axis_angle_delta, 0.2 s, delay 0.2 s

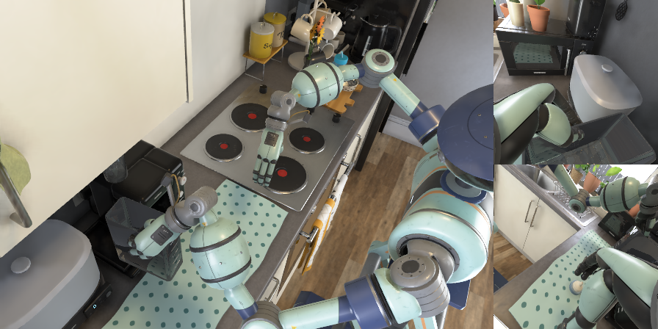R 514 -14 1103, -1 0 -100, -18 98 0, 83, tips 15 -2 124, 21 96 126, 4 96 126, -13 96 122. L 665 409 1163, 66 -16 -74, -1 -98 20, 0, tips 15 -40 124, 20 -52 125, 7 -53 125, -12 -53 122. Camera 218 770 1985, 30 -63 -72, -86 -50 7

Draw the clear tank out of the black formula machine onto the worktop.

right position: -0.1 0.0 0.0; gripper: 8.3; thumb: 0.0 0.0 0.0; index: 0.0 0.0 0.0; middle: 0.0 0.0 0.0; ring: 0.0 0.0 0.0
left position: -8.2 0.1 -0.3; rotation: -0.95 0.28 0.12 0.7; thumb: 0.7 -4.1 -2.6; index: 0.0 2.1 -1.1; middle: -0.2 1.2 -0.7; ring: 0.1 0.9 -0.4
